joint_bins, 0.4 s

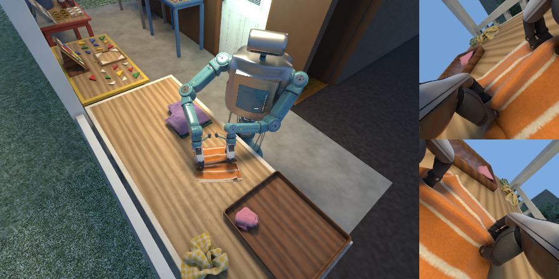R joints 66 35 -78 75 58 -40 16, 605 -177 816, 2 1 -100, 87 48 3, 13, tips 18 35 121, 21 80 127, 5 45 124. L joints 43 -10 -54 72 -14 -95 79, 517 -20 816, 1 1 -100, -88 -48 -1, 1, tips 14 -29 124, 21 -44 123, 7 -46 124. Torso joints 311. Base. Camera 1300 96 1970, -61 -19 -77, -35 94 4

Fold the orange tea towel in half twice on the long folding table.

128 128 128 128 128 128 128 0 129 136 126 128 121 125 128 128 128 128 128 128 128 128 128 128 1 128 128 128 128 128 128 128 128 128 128 128 128 128
